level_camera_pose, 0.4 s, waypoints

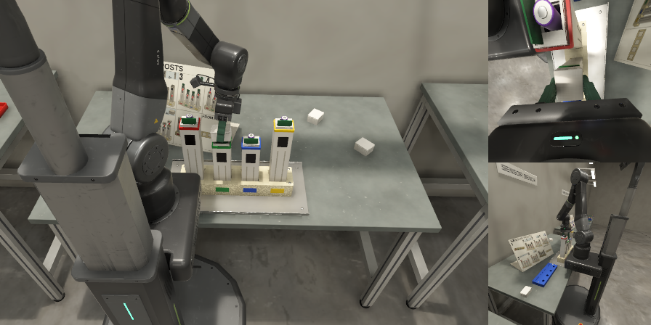R -56 687 787, -13 98 -17, 3 18 98, 46. Base. Camera 926, 1 72 70, 100 -2 0
R486672447487598483503518598046 B500500500

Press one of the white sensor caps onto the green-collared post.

R487673447467593482502520598036
